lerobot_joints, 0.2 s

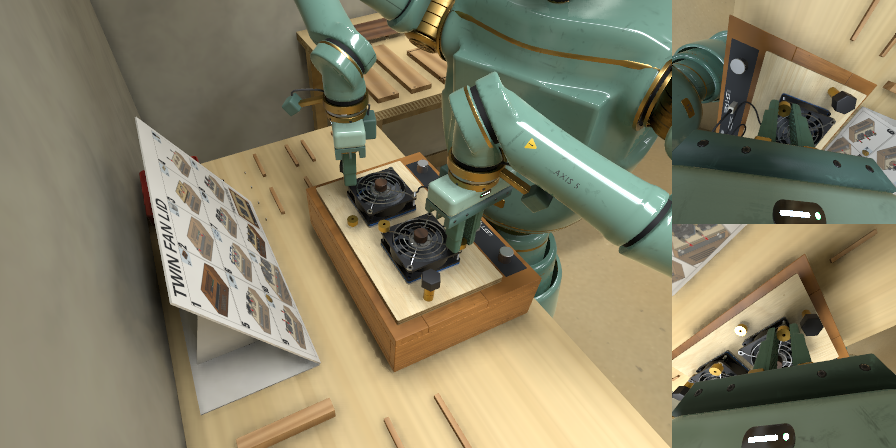R joints 142 29 -124 113 144 -81 129, 439 -130 166, 0 0 -100, -62 -78 0, 18. L joints 98 29 -71 112 147 -137 -146, 433 99 167, 0 0 -100, 98 -18 0, 17. Torso joints 269. Base. Camera 843 323 660, -44 -55 -71, -74 67 -6
{"right_j1.pos": 142.2, "right_j2.pos": 28.8, "right_j3.pos": -123.9, "right_j4.pos": 112.8, "right_j5.pos": 144.2, "right_j6.pos": -81.3, "right_j7.pos": 128.8, "right_grip.pos": 16, "left_j1.pos": 98.2, "left_j2.pos": 28.9, "left_j3.pos": -70.7, "left_j4.pos": 111.5, "left_j5.pos": 147.0, "left_j6.pos": -137.2, "left_j7.pos": -145.6, "left_grip.pos": 15, "t1.pos": 268.8, "forward.pos": 0.0, "left.pos": 0.0, "turn_left.pos": 0.0}

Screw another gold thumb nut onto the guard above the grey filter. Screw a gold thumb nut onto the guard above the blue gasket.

{"right_j1.pos": 142.2, "right_j2.pos": 29.2, "right_j3.pos": -123.9, "right_j4.pos": 113.1, "right_j5.pos": 143.9, "right_j6.pos": -81.1, "right_j7.pos": 128.8, "right_grip.pos": 29, "left_j1.pos": 98.0, "left_j2.pos": 29.0, "left_j3.pos": -70.7, "left_j4.pos": 111.7, "left_j5.pos": 146.9, "left_j6.pos": -137.3, "left_j7.pos": -145.9, "left_grip.pos": 29, "t1.pos": 268.6, "forward.pos": 0.0, "left.pos": 0.0, "turn_left.pos": 0.0}
